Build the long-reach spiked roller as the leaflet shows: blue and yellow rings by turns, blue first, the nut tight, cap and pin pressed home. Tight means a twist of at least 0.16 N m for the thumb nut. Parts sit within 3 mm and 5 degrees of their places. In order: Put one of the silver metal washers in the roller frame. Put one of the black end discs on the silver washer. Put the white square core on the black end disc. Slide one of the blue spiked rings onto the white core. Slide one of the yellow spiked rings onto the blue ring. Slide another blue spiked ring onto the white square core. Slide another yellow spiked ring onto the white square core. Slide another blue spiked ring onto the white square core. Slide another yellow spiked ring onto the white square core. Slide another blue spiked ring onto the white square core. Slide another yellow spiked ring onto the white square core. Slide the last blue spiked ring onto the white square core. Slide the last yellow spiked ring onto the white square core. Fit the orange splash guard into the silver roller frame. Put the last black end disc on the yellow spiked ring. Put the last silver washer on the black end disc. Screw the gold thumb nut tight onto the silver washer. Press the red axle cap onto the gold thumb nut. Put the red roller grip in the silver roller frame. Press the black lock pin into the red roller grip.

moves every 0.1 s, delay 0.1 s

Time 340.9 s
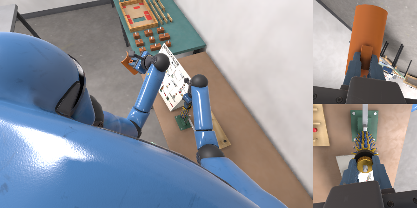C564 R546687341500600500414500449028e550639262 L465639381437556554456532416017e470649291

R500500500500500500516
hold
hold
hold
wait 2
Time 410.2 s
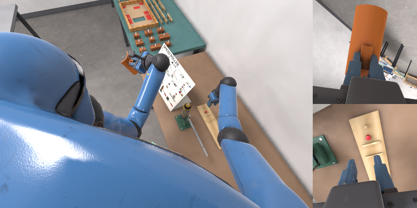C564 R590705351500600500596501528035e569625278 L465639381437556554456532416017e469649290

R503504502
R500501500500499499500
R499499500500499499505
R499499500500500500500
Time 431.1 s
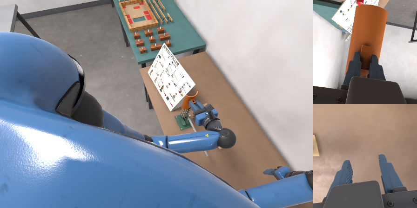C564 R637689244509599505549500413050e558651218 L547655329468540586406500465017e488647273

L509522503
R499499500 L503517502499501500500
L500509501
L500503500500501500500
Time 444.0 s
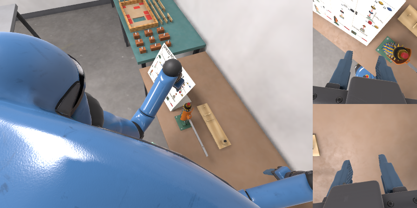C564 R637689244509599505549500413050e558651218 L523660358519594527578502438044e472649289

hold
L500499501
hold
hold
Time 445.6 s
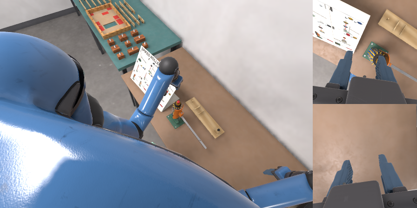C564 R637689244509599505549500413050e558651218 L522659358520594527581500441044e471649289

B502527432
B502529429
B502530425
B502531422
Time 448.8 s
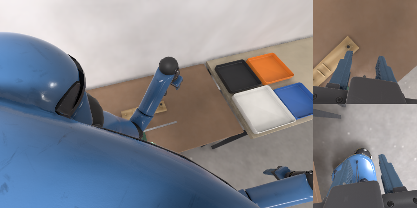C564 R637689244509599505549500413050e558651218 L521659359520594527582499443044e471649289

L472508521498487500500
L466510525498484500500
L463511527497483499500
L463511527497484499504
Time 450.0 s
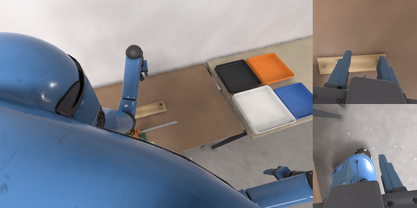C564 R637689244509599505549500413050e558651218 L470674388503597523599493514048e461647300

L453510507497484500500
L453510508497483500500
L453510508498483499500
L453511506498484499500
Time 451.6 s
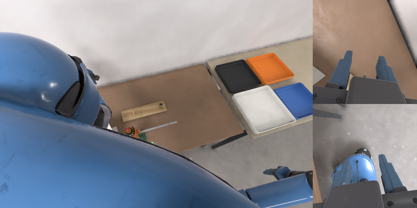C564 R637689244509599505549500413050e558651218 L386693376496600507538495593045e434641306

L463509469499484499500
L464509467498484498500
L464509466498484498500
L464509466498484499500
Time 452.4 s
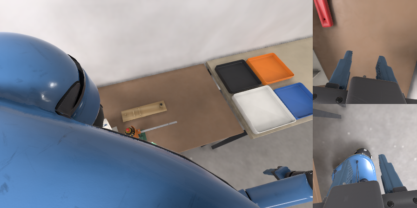C564 R637689244509599505549500413050e558651218 L354703346499600501488499599045e420638299

L474521467499487499500
L478527469499490500500
L482529471500492501500
L486526474500493501500
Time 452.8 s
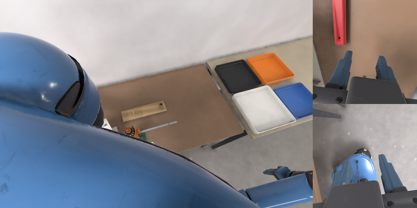C564 R637689244509599505549500413050e558651218 L344714332500600500471500596045e413635296

L490521480500494500500
L493514487500496500500
L496507493500498501500
hold
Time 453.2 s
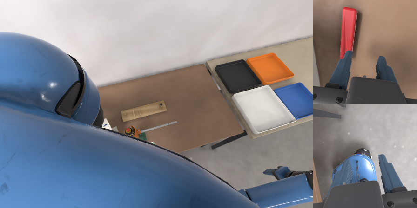C564 R637689244509599505549500413050e558651218 L341721325500600500465500594045e409633294

hold
hold
hold
hold
L498507491500500500505
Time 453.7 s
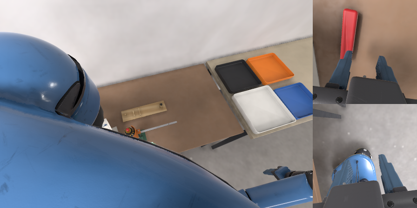C564 R637689244509599505549500413050e558651218 L341721325500600500465500594045e409633294

L495515482
L495519476
L497520476
L503519484500500500504
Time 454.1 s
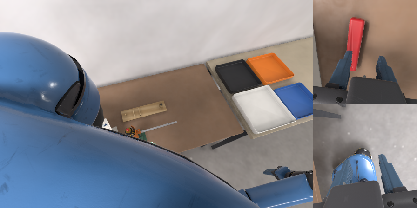C564 R637689244509599505549500413050e558651218 L339728317500600500465500594050e405631291

L509516494499500500495
L512516500
L513515504500500500492
L511512505
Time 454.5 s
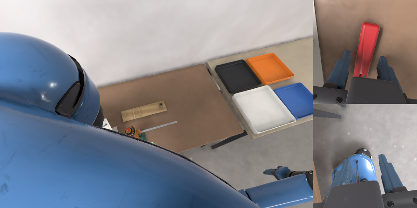C564 R637689244509599505549500413050e558651218 L343735315500600499465501594042e404631292

L510511504
L509508503
L507505502
L504503501
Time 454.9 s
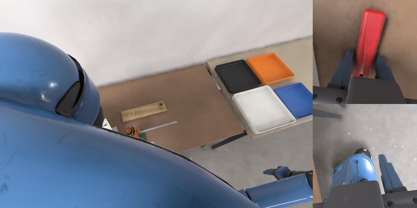C564 R637689244509599505549500413050e558651218 L348740317500600500465500594042e406631293

hold
hold
hold
hold
L500499500500500500460
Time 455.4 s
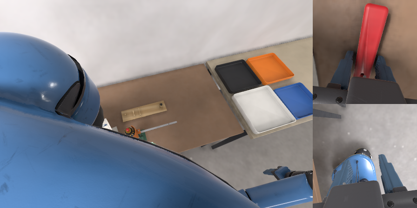C564 R637689244509599505549500413050e558651218 L348740317500600500465500594042e406631293

L500499500500500500460
L500500500500500500460
hold
L500500500500500500466
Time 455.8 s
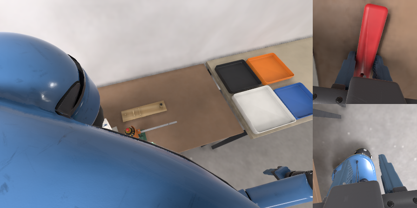C564 R637689244509599505549500413050e558651218 L348740317500600500465500594029e405631293

hold
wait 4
L498497499
L494493498
L489488497
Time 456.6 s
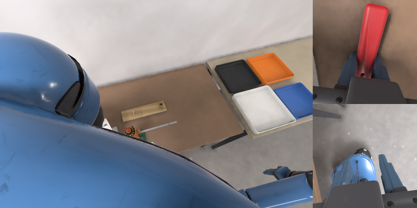C564 R637689244509599505549500413050e558651218 L347739317500600500465500594029e406631292

L486483498
L488478505500501500500
L492475514500503500500
L496470522500504500500
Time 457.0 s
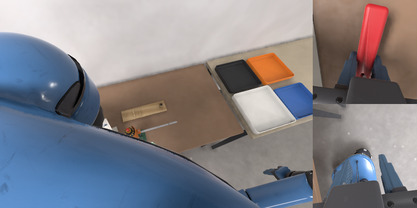C564 R637689244509599505549500413050e558651218 L342731318500600500466500594029e407632293

L500465527500506500500
L507463530500508500500
L514465531500509500500
L518467531500510500500
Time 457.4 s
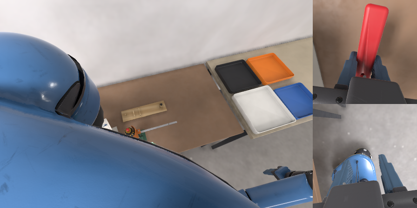C564 R637689244509599505549500413050e558651218 L344716330500600500476500597029e413636295

L521469531500511499500
L526476531500513499500
L532485531500515500500
L537493530500516500500
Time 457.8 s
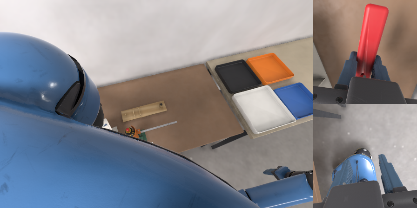C564 R637689244509599505549500413050e558651218 L354704344500600500495500600029e421638299

L540496530500516500500
L541497530500516499500
L541497530500517499500
L541497530500517500500
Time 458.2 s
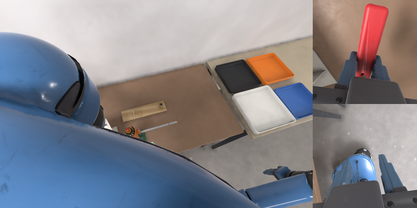C564 R637689244509599505549500413050e558651218 L372702358500600499520501598029e429641302

L541497528500516500500
L543497524500517499500
L545497519501517499500
L547497515501517500500
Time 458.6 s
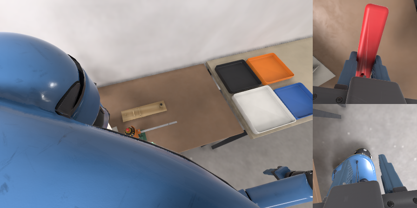C564 R637689244509599505549499413050e558651218 L391701370500600499545501589029e437643304

L548497512500517500500
L548497512500517500500
L548498511500518499500
L547498511500518499500
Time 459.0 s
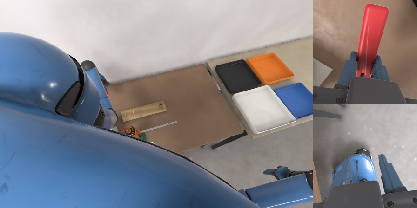C564 R637689244509599505549500413050e558651218 L412699376499600500567501574029e446645303

L543498510500516499500
L527498506500510500500
hold
hold
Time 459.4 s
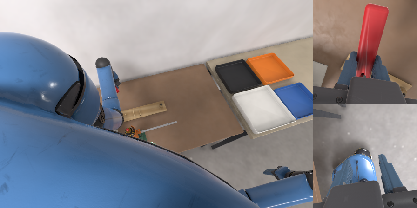C564 R637689244509599505549500413050e558651218 L427699379499600500580501560029e449646302

hold
hold
L500500500
L511500501500504500500
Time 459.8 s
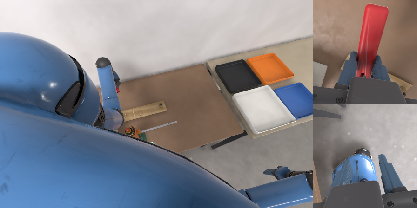C564 R637689244509599505549500413050e558651218 L427699379500600500580500560029e450646302

L531499502500511500500
L544499501500516500500
L547500499500517500500
L547500499500517499500
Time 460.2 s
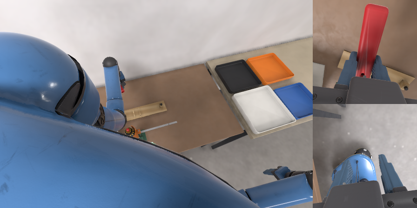C564 R637689244509599505549500413050e558651218 L441699379499600500590501544029e455647300

L546499499500518499500
L545499498500518500500
L545500497500517500500
L545500496500517499500
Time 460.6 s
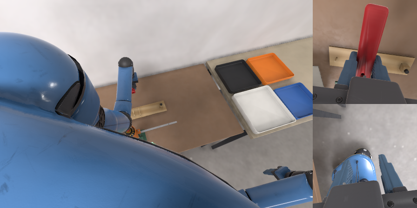C564 R637689244509599505549500413050e558651218 L462699379499600500598501518029e460647299

L545501492500518499500
L544502489500518499500
L543502488500517500500
L544502487500517500500
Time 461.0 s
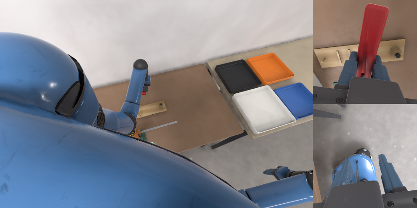C564 R637689244509599505549500413050e558651218 L482700375500600500600500491029e465647297

L544502487500517499500
L543503487500517499500
L542503486500517499500
L542503483500518499500
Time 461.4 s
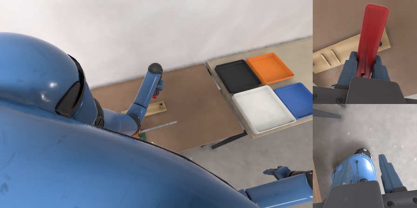C564 R637689244509599505549500413050e558651218 L501701369500600500594500465029e470647296

L540502479500518500500
L538501476500517500500
L537502474500517499500
L537502474500518499500
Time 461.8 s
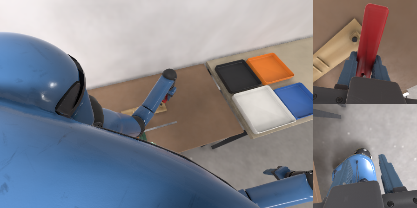C564 R637689244509599505549500413050e558651218 L519702360500600500581501441029e475647293

L538502474500517500500
L537502474500517500500
L533503473499518499500
L526507471499517499500
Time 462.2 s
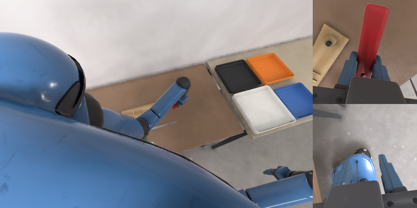C564 R637689244509599505549500413050e558651218 L536703348500600501562501421029e480647291

L517511469500517500500
L510512468500517500500
L506512470500515499500
L502510474500512499500
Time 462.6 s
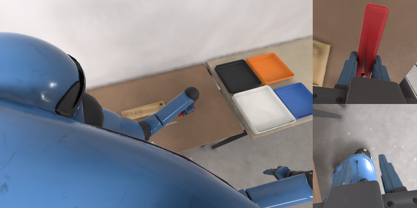C564 R637689244509599505549500413050e558651218 L543708335500600500539500408029e479648286

L500506478500508500500
L499503485500505500500
hold
L499500499499500500500
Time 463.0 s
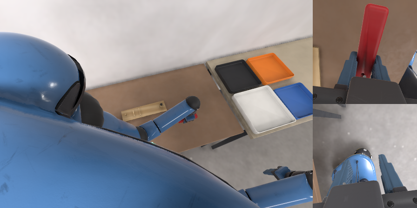C564 R637689244509599505549500413050e558651218 L543711326500600501528501404029e476649282

hold
hold
hold
L498500499
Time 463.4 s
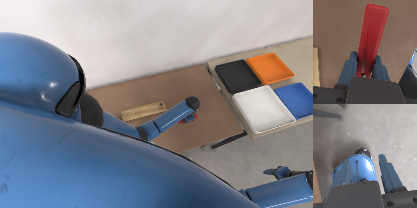C564 R637689244509599505549500413050e558651218 L543711326500600500529500404029e476649282

L496500498
L496500498
L497499498
L497499499
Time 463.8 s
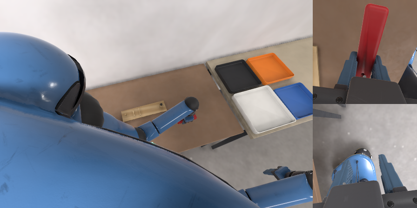C564 R637689244509599505549500413050e558651218 L541711326500600500529500404029e475650282

hold
L498500500
hold
L498499499
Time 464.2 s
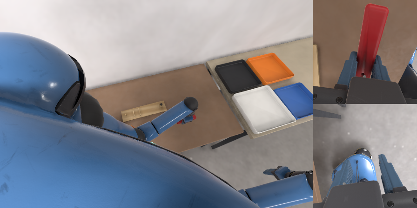C564 R637689244509599505549500413050e558651218 L541711325500600500529500404029e474650281

L498499499
L498499499
L497499499
L497499499
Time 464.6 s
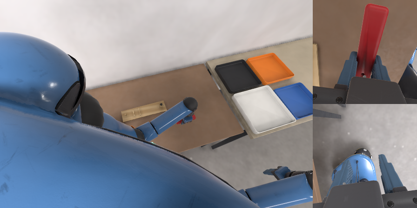C564 R637689244509599505549500413050e558651218 L540711325500600500529500404029e473650281

L496499499
L496499499
L496499499
L496499498
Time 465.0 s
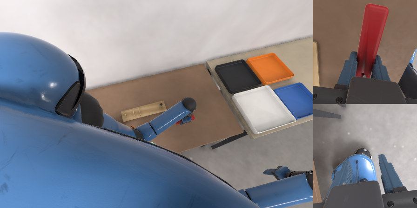C564 R637689244509599505549500413050e558651218 L538711325500600500529500404029e472650280

L496499499
hold
hold
hold
L499499499
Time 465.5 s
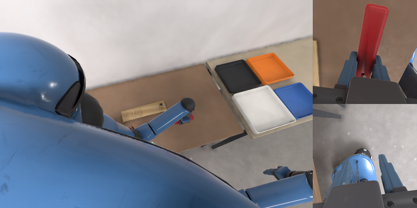C564 R637689244509599505549500413050e558651218 L537711324500600500529500404029e471650279

L497500498
L495500498
L494500498
L495499499
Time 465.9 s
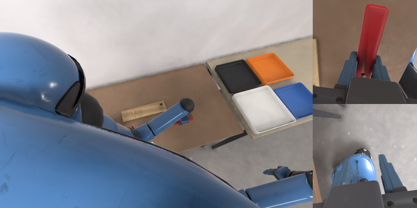C564 R637689244509599505549500413050e558651218 L535711324500600500529500404029e470651278

L496499499
L495500499
L495500498
L495500498
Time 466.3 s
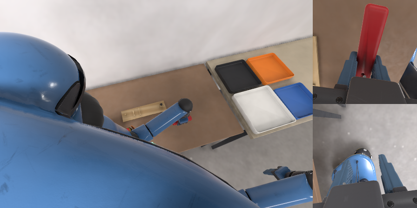C564 R637689244509599505549500413050e558651218 L533711323500600500529500404029e468651277

L495499498
L495499499
L495500499
L495500498
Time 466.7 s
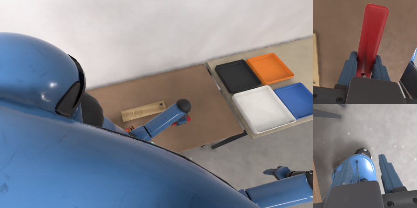C564 R637689244509599505549500413050e558651218 L531711323500600500529500404029e466651276

L495500498
L495499499
L494499499
L494500498
